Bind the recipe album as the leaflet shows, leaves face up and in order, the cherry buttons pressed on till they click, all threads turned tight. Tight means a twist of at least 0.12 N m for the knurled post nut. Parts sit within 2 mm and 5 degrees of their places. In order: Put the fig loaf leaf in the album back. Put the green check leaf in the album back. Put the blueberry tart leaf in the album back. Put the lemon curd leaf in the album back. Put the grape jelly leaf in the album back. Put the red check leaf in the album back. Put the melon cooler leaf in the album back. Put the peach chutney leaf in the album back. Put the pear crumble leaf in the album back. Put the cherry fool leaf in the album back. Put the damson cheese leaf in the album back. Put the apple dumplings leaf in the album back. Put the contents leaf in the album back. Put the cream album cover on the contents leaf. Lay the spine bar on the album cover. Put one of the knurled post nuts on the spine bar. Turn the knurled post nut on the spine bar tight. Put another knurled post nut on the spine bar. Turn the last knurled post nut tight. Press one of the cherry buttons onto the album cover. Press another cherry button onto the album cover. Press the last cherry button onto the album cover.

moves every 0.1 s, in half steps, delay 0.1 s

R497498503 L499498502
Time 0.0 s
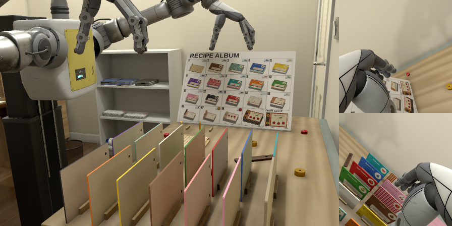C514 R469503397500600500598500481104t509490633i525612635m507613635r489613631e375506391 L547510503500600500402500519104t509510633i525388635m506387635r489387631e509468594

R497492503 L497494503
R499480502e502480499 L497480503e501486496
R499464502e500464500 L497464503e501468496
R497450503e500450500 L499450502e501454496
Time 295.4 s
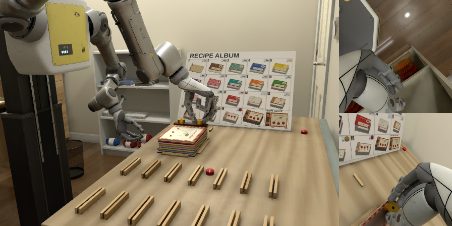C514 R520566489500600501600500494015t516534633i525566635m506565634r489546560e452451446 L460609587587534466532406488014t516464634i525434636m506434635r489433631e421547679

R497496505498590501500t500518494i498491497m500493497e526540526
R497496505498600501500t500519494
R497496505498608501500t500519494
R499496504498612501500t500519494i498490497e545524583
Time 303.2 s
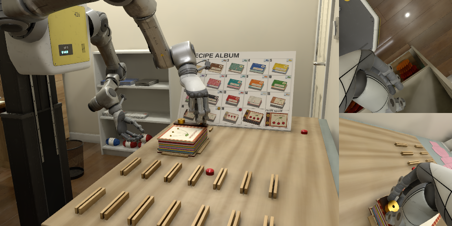C514 R519566490500600499526500403018t516535634i527569636m506568635r489547560e464462463 L460609587587534466532406488014t516464634i525434636m506434635r489433631e421547679

R498498499502392499500t500499500i500501500m500500499
R496498499502386499500t500497500i500503500m500502500e456482421
R495498497502386499500t499496500i500504500m500504500
R494498500502386499500t499496500m500504500e441512403
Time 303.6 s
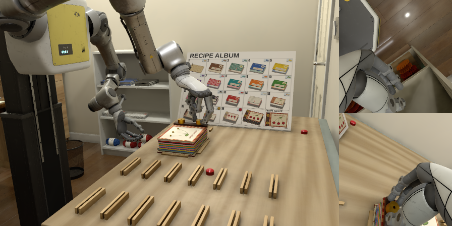C514 R520566490500600499580500441021t516532634i526570636m506570635r489547560e457458451 L460609587587534466532406488014t516464634i525434636m506434635r489433631e421547679

R495498497502386501500t500498500i500502500m500502500r500499501
R496500495504386501500r500498505
R498498494504386499500r500497507
R499498496504386499500m501499501r500497507
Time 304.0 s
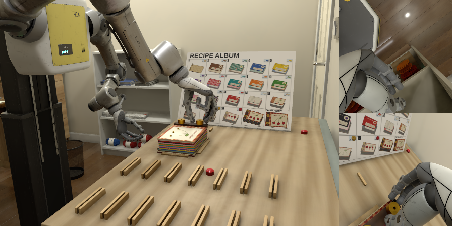C514 R519566490499600498599501517028t515529634i526573636m506573635r489546562e448459436 L460609587587534466532406488014t516464634i525434636m506434635r489433631e421547679

R499498498502386501500t500499500r500499506
R499498498502386501500m501500500e526520526
R499496498502388501500
R499498496502388501500r500500501e541558540
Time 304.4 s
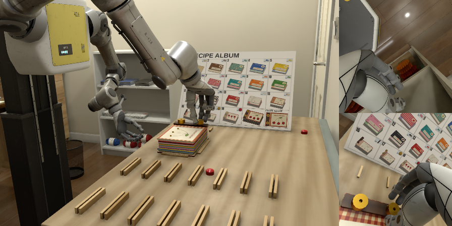C514 R519566490501600499556501583028t515528634i526573636m507573636r489543570e448460437 L460609587587534466532406488014t516464634i525434636m506434635r489433631e421547679

R500496500502386501500e545578549
R498500499499386502500e550586565
R498500499499386502500e554588584 Le501502498
R500498500499386502500
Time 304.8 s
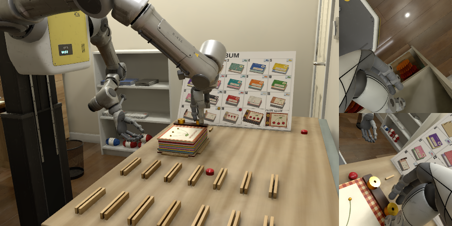C514 R519566489502600500490500599029t515528634i526573636m507573635r489543571e456473445 L460609587587534466532406488014t516464634i525434636m506434635r489433631e421547679

R498498501499388502500e549576613
R499498502497396503500
R497498503497432503500
hold
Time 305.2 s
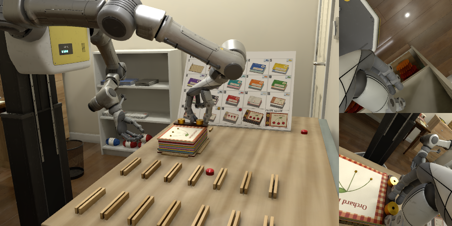C514 R520566489501600501421500562029t515528634i526573636m507573635r489543571e465486465 L460609587587534466532406488014t516464634i525434636m506434635r489433631e421546679

hold
hold
hold
hold
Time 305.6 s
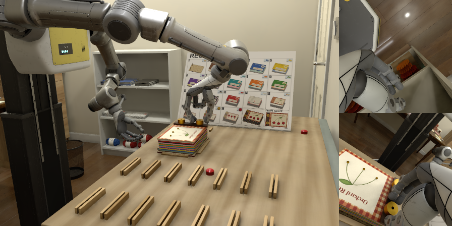C514 R520566489500600500411500545029t515528634i526573636m507573635r489543571e466487469 L460609587587534466532406488014t516464634i525434636m506434635r489433631e421547679

Rt501503500i499495500m500497500
Rt501505500i499494500m500495500
Ri500494500
R496498499500508500500t501504500i500496500m500495500
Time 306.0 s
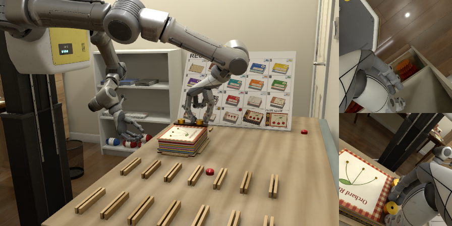C514 R520566489500600500411500545025t515530634i526571636m507571635r489543571e466488469 L460609587587534466532406488014t516464634i525434636m506434635r489433631e421547679

R496498499500546500500t500505499i500496499m500498499
R495500497500586500500t501516495i499491497m499494497r500500498
R494498495501608498500t502525490i498488495m499491495r500500497
R493498496501614498500t502522492i498490496m499493497r500500497
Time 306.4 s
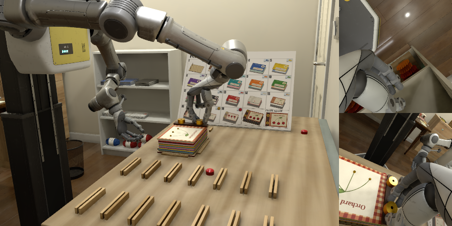C514 R520566489500600499428501569017t516533634i526566636m507565634r489543571e464485461 L460609587587534465532406488014t516464634i525434636m506434635r489433631e421547679

R493496498502614499500t502521493i498488496m500494498r500500497e439456391 Le502502499
R491496498504614499500t502522493m500494498r500500497
R492496500503614497500t502522492r500500497
R492496500503614497500t502521493r500501497
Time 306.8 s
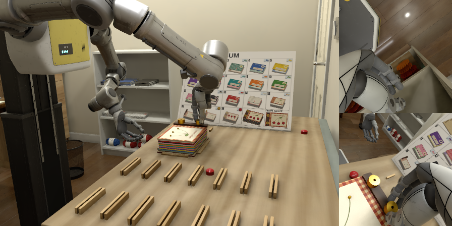C514 R520567489499600498498502600015t516534634i526566635m506564633r489544566e453476440 L460609587587534466532406488014t516464634i525434636m506434635r489433631e420547679

R490496503501614498500t501519494i498490497m500495498r500501497
R491498505502612499500t501518495m500496499r500501497
R492498507502604499500t501517495i498490497
R493498506501596498500t501516495i498491497r500501498
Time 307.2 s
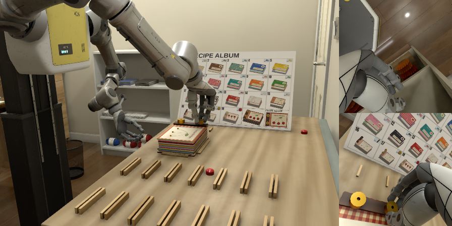C514 R520566489499600499564501577015t516534634i526566635m507564634r489545563e446463433 L460609587587534466532406488014t516464634i525434636m506434635r489433631e420547679

R493498506499586498500t501515495m500497498
R494496508499580498500t501514496i499492498m500497499r500502499e532456568
R496496507498578501500t501513496m500497499e528482552
R495498506498580501500t501514496e523502535
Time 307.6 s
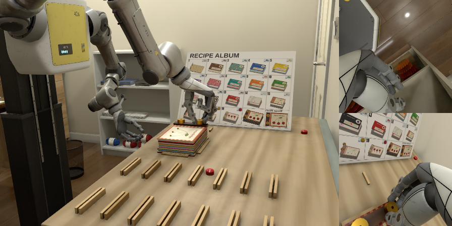C514 R520566489500600501599499515016t516533634i526566635m507564634r489546560e451450445 L460609587587534466532406488014t516465634i525434636m506434635r489433631e421547679

R495498506498584501500t501514496e524526526
R498498507498592499500t500513496e526554518
R498498507496602501500t500512497m500497499e531554528
R498498507498608501500t500512497i498493498
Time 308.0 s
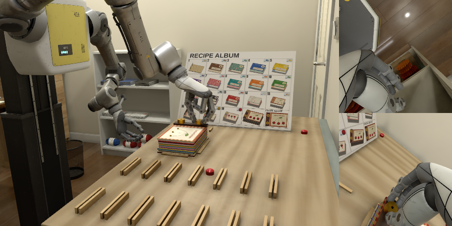C514 R520566489501600501590500457016t516533634i526566636m507565634r489547560e455455449 L460609587587534466532406488014t516464634i525434636m506434635r489433631e421547679

R498498507498612501500t500511497m500498499e543528577
R498498507498606501500t500511497
R500496506497570503500t500510497
Rt500509498
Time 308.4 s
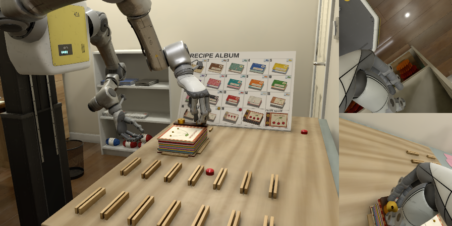C514 R519566489501600501536500407016t516534634i526567636m507565634r489547560e462462460 L460609587587534466532406488014t516464634i525434636m506434635r489433631e421547679

R499498504498506501500t500509497i499492497
Rt500509497
Rt500509497
R498498501t500511497i498490497m500495498
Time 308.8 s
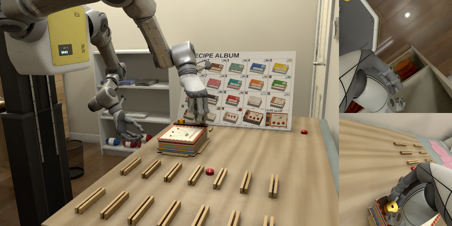C514 R519566489500600500523500403016t516534634i526568636m507566634r489547560e464463463 L460609587587534466532406488014t516464634i525434636m506434635r489433631e421547679

Rt500511497
Rt500511497
Rt500511497
R498498499t500511497
Rt500511497
Rt500511497
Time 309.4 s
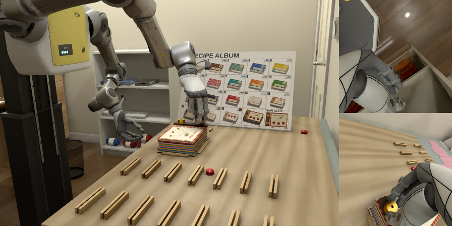C514 R519566489500600499523499403016t516534634i526567636m507565634r489547560e464463463 L460609587587534466532406488014t516464634i525434636m506434635r489433631e421547679

Rt500511497
Rt500511497i499491497
R498498501t500505499i499496499m500498499
R499496504500498500500t500499500i499500500m500501500
R501496504500470500500i500501500
R501498502502428499500t500499500
R498498501502398499500t500499500i500500499m500500499e467476435
R496498499502388499500t500498500i500501500m500500499
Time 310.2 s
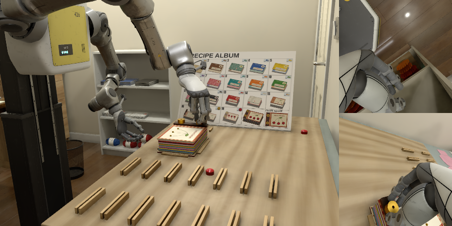C514 R520566489499600499536499407019t516533634i526569636m507567635r489547560e462462459 L460609587587534466532406488014t516464634i525434636m506434635r489433631e421547679

R496498499502386499500t499496500i500504500m500503500e451484418
R496498499502386499500t500498500
R496498499502386499500t500499500m500502500e449502423
R495500497504386499500i500502500r500499502
